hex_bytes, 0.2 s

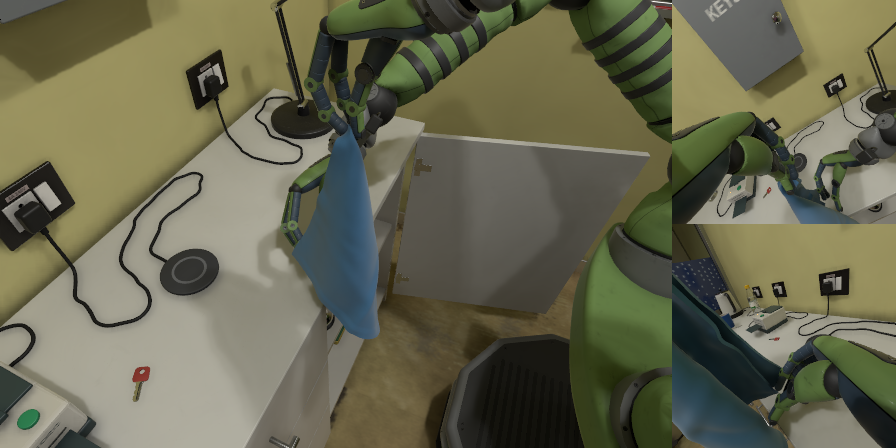R -20 496 432, 10 69 -71, -99 0 -15, 25, tips 15 21 147, 23 61 143, 6 61 143. L 16 247 402, -16 98 7, 90 18 -40, 0, tips 11 -30 146, 24 -40 143, 5 -46 145. Camera 1379, 0 72 70, 100 0 0

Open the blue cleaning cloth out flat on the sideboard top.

800800800800800800C94800800800800800800800800800800800800800800800FFF800800800800800800800800800
